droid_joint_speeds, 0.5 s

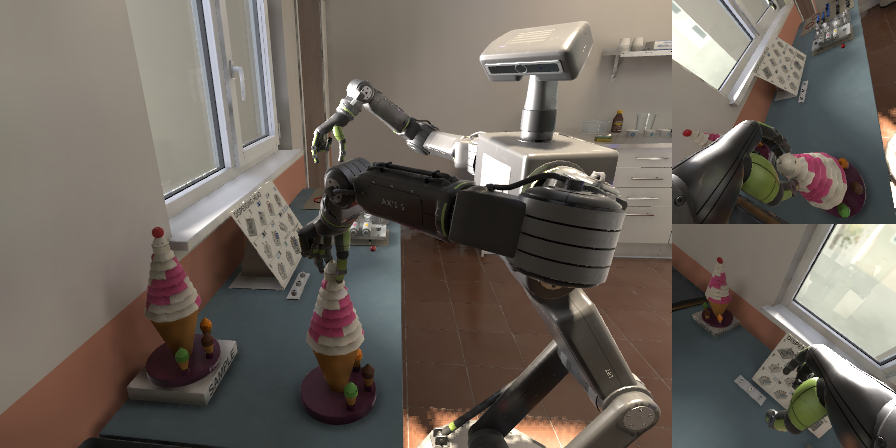R joints 87 72 -52 102 89 -86 28, 474 -344 415, 0 18 -98, 100 10 1, 38, tips 16 10 124, 15 83 125, 6 43 74, -10 40 66, -22 39 60. L joints 112 59 -105 110 109 -54 -12, 455 171 302, 0 0 -100, -50 86 0, 38, tips 15 -20 124, 24 -73 125, 6 -73 125, -10 -40 62, -22 -40 57. Torso joints 452. Base. Camera 423 848 648, 3 -94 -35, -100 -2 -4

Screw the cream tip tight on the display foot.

[-0.01, 0.00, 0.00, 0.00, 0.00, 0.01, 0.00, 0.60, 0.000, 0.000, 0.000, 0.000, 0.000, 0.000, 0.000, 0.000, 0.000, 0.000, 0.000, 0.000, 0.000, 0.000, 0.000, 0.31, -0.18, -0.28, 0.45, -1.17, -0.32, 2.48, 0.60, 0.000, 0.000, 0.000, 0.000, 0.000, 0.000, 0.000, 0.000, 0.000, 0.000, -0.002, 0.003, 0.000, 0.000, 0.000, 0.002, 0.000, 0.000, 0.000]
